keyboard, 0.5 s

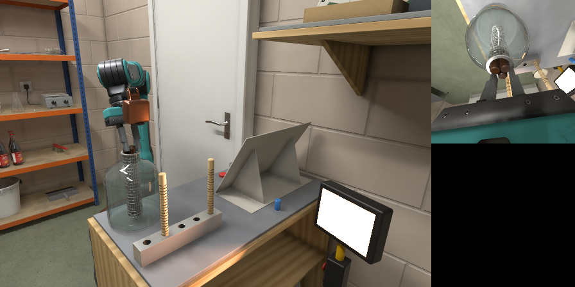R -249 248 767, 23 94 -26, 74 0 67, 26. Camera 517, 0 29 96, 100 -1 0

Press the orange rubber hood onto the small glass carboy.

> d42 r24 w47 i1 q3 j2 z4
